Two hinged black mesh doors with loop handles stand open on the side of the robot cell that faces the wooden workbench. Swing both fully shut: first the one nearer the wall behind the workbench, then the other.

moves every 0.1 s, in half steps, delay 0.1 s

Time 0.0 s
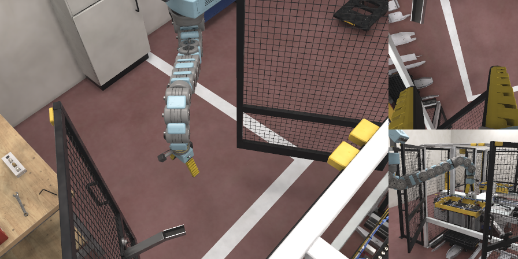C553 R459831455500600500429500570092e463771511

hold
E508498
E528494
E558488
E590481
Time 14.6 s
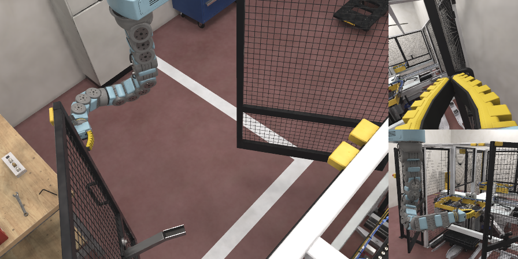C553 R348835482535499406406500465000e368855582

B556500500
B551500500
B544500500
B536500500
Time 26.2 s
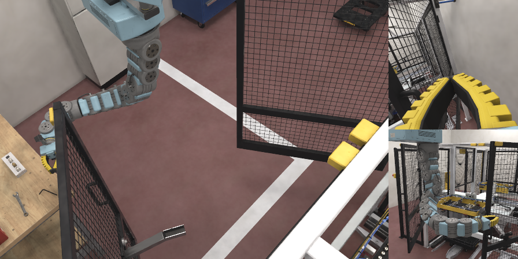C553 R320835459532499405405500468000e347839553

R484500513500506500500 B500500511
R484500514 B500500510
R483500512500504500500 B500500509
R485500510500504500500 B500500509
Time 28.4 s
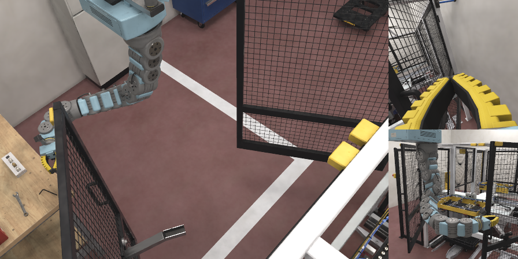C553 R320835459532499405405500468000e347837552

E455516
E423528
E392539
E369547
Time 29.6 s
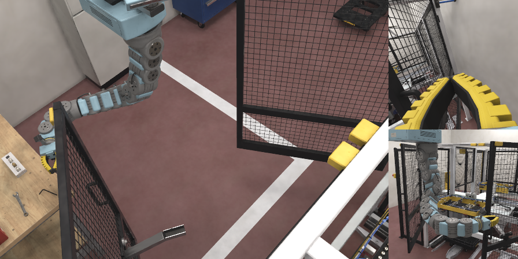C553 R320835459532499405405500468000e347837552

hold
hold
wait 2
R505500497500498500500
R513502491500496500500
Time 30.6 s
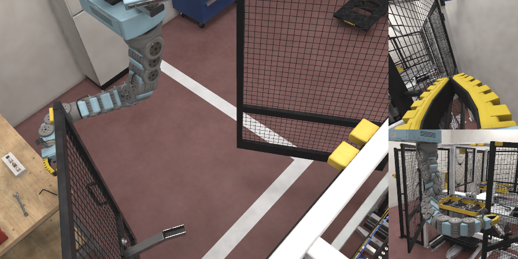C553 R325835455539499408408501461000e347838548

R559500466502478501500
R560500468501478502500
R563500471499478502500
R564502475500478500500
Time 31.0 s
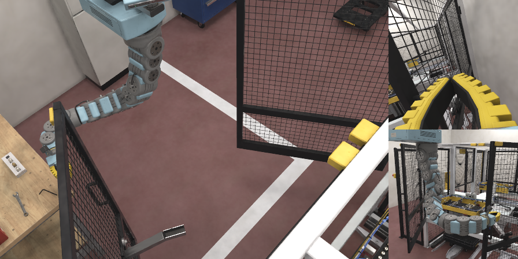C553 R337835448552500415415500448000e347838540

R562500483500478500500
R561502489500478500500
R553502493502480501500
R542502497502484501500
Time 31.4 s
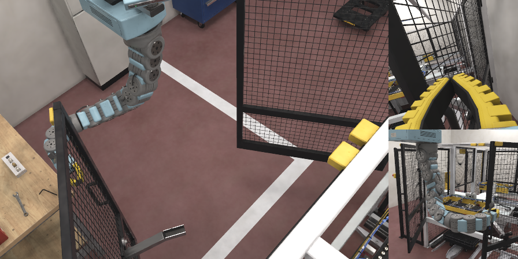C553 R352835444566500424424500434000e348839534

R527500499500490500500
R516500500500494500500
R506500502500496500500
hold
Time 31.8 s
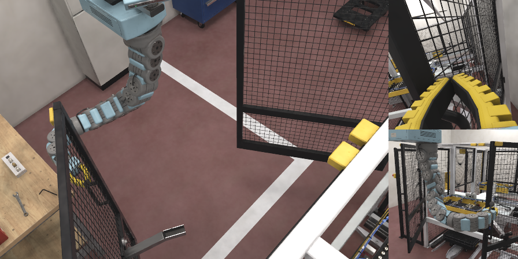C553 R359835443572500430430500428000e349840531

hold
hold
R501500504
R504500509
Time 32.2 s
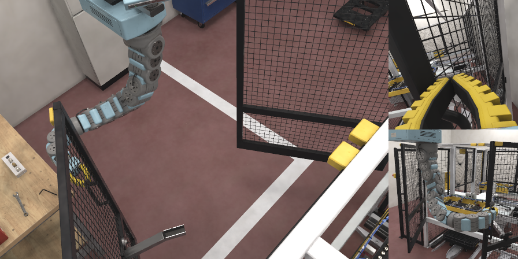C553 R359835443572500431431500428000e349840531

R512500509
R518498509500498500500
R525500509
R529500508500496500500
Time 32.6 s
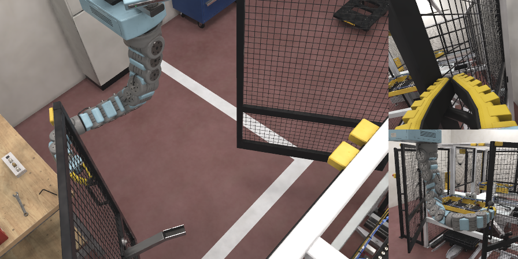C553 R361835445573500431431500427000e350841533

R541500511
R546500514500496500500e519506522
R552502516498494499500e521506522
R557500511498494499500
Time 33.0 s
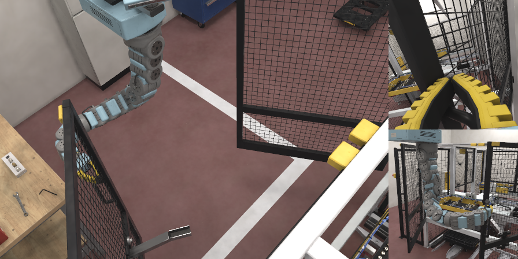C553 R371835448574501433433500426000e354842537

R563498510500496500500
R573500515500494500500
R581500515500492500500
R581498513500494500500
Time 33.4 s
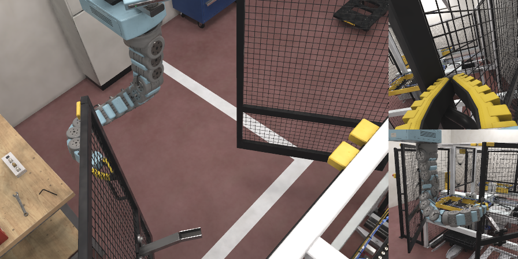C553 R386835450577501436436500423000e361845541

R584498512499494498500
R586496512499494498500e534506513
R583498507500494500500
R585500506500494500500
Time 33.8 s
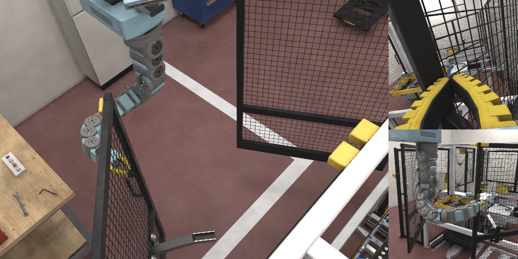C553 R402834452579500439439500421000e369846545

R586500502500494500500
R590502503500494500500
R591504499500496500500
R588504496500496500500e529502493
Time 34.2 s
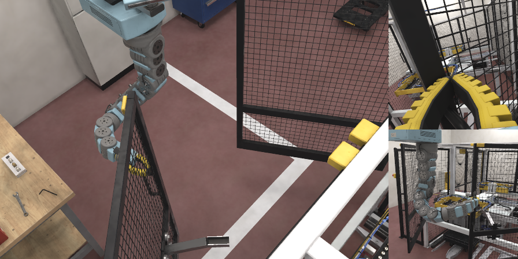C553 R424835453582500442442500418000e376848545

R586502494e523498490
R586502496500498500500e525500490
R586502494e524500486
R587502492e523498481
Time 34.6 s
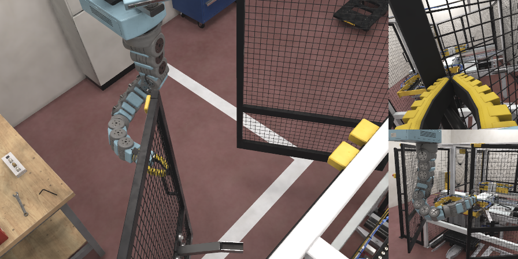C553 R443835451583500444444500417000e382848543

R589502490e521496476
R588502488e518494470
R587502483e515490458
R588500482e513484450
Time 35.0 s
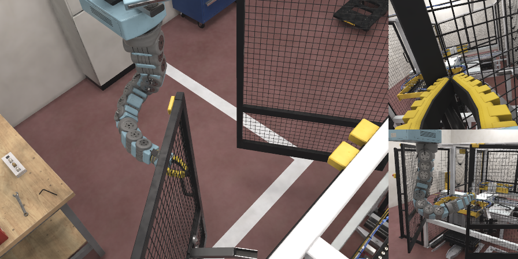C553 R463835449583500445445500417000e387847537

R588496480e514478440
R586496479
R582498478
R576498479
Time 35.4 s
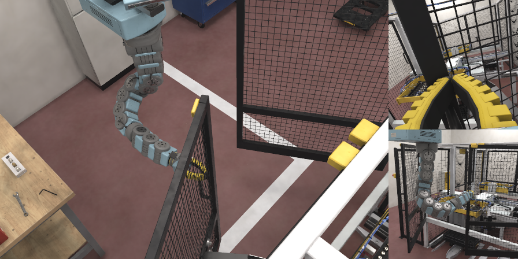C553 R482835444584500445445500416000e390843524

R561496481500504500500
R545498485
R538498487500504500500
R537496487
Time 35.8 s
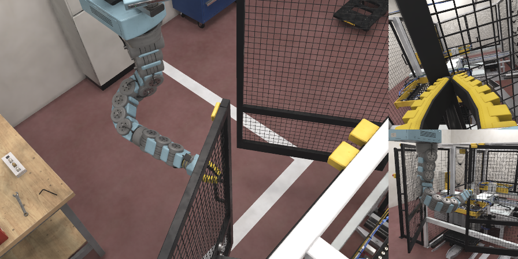C553 R495834440583500444444500417000e394837511

R544498483499504502500
R562502475499506502500
R577504466501508502500
R580506463501508502500
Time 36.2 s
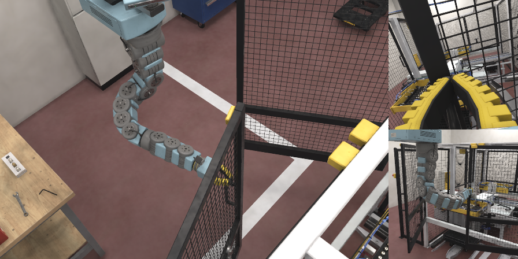C553 R507834436582499442442500418000e402833502

R576502464e574496455
R577500460500508500500e581498459
R580498461e582490462
R581496459501508502500e585486466
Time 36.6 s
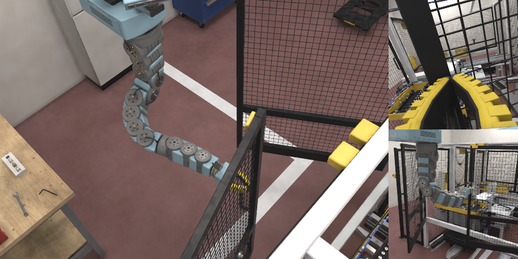C553 R522835429580499440440500420000e418834492

R579496459501508502500
R579498459501508502500
R578500456502508501500
R574500455502506501500
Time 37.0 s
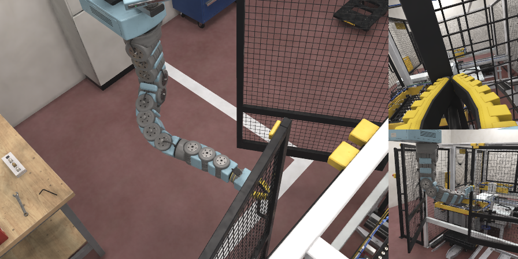C553 R542835418578499437437500422000e438834486

R569502456501506502500
R561504458501508502500
R555502463
R552502468502504501500
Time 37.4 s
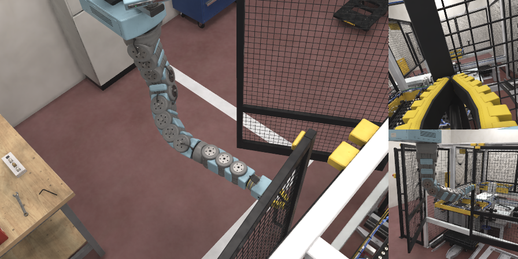C553 R555835410576499435435500424000e459835485

R545504468502506501500
R541506471
R536504474
R531502475499502502500
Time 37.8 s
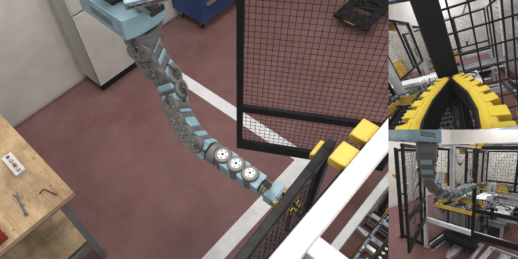C553 R566835402574499433433500426000e475836485

R525502477
R517502482
R514504487
R510502494
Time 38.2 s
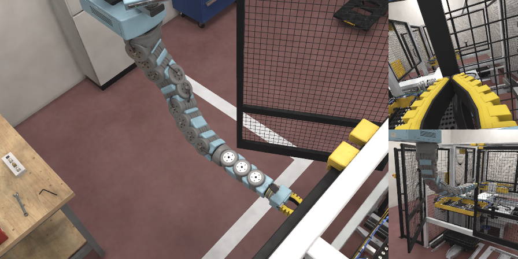C553 R571835398573500432432500427000e483835483

R507498498
R505498497500502500500
hold
hold
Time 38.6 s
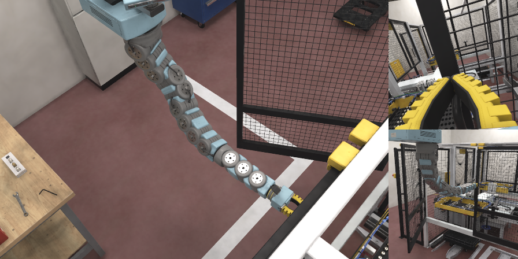C553 R572835397573500431431500427000e485835483

hold
R505500497
R510500494
R513500489
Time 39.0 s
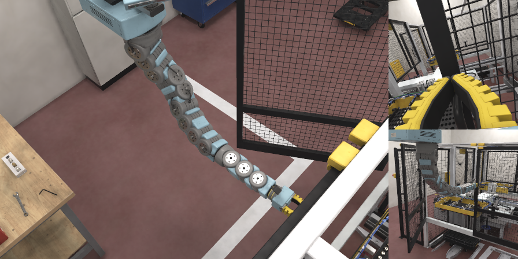C553 R573835397573500431431500427000e486835483

R518502488
R516502486502500501500
R516502486
R516504488
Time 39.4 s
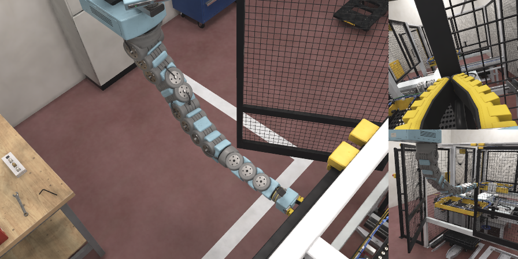C553 R576835394573500431431500427000e490834481

R515502489
R514502493
R512502493
R512502493
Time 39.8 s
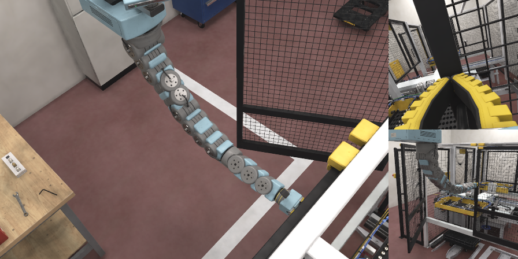C553 R579835392573500431431500427000e493831479

R510500492
R510500492
hold
hold
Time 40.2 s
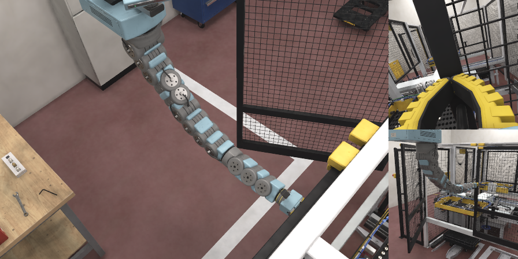C553 R579835392572500431431500428000e494831478

R507500496
R504502501
R499502510
R492504516
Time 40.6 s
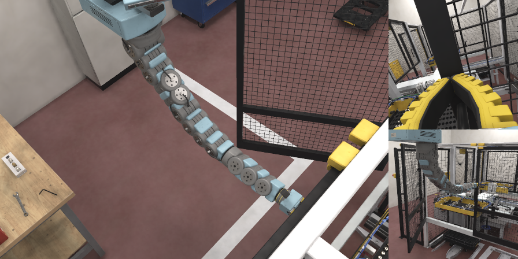C553 R579836393572500431431500428000e494831479

R484504521499502502500
R481500524
R481496524e476512521
R481498524501502498500e476512521
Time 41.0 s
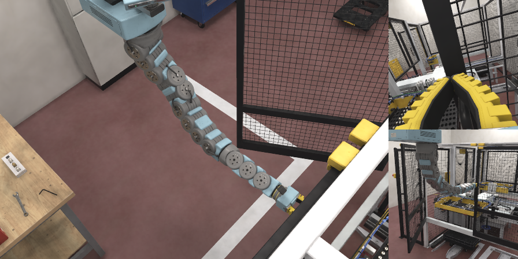C553 R576836397572501431431499428000e491834483

R480504530e472514522
R476502535500502500500
R474500537
R475502541498502499500
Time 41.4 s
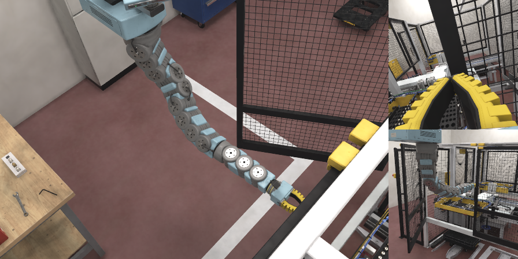C553 R571836404571501430430499429000e484835487

R478502536e462514513
R481500532501502498500e568470611
R488498532
R481490534501502498500e482560528
